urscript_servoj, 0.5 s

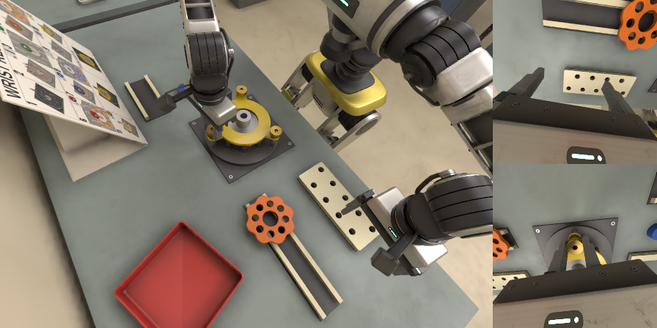R joints 96 0 -97 77 -83 84 -118, 435 71 92, 0 0 -100, 25 -97 0, 28. L joints -34 70 51 125 -96 112 -160, 269 435 116, 0 0 -100, 0 -100 0, 110. Torso joints 366. Base. Camera 547 384 566, -27 -37 -89, -89 45 8
servoj([1.6700, -0.0009, -1.6967, 1.3392, -1.4441, 1.4735, -2.0656]) # right
rq_move(190) # right
servoj([-0.5923, 1.2141, 0.8913, 2.1806, -1.6702, 1.9540, -2.7961]) # left
rq_move(0) # left
set_torso([0.366])
set_base([0.000, 0.000, 0.0000])

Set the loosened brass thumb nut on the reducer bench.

servoj([1.7439, -0.0093, -1.7110, 1.2385, -1.3603, 1.4968, -1.5886]) # right
rq_move(255) # right
servoj([-0.5899, 1.2167, 0.8948, 2.1795, -1.6655, 1.9583, -2.7950]) # left
set_torso([0.364])
set_base([0.000, 0.000, 0.0004])
